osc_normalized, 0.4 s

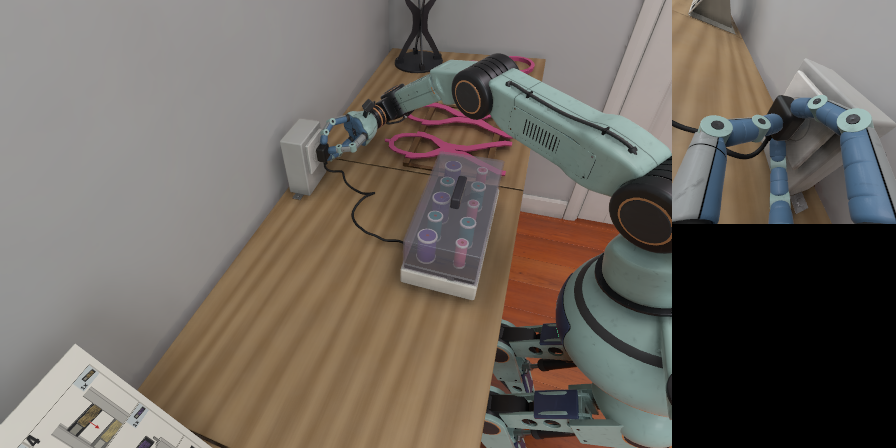R 619 -183 107, 45 89 -10, 89 -46 -5, 24, tips 0 -10 140, 24 2 145, -26 7 145. Base. Camera 193 627 716, 34 -64 -69, -92 -39 -9

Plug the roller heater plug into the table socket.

[0.049, 0.002, -0.003, 0.004, 0.003, 0.001, 0.85, 0.000, 0.014, -0.010, 0.011, -0.020, 0.010, -0.021, -0.026, 0.011, -0.002, 0.000, 0.000]
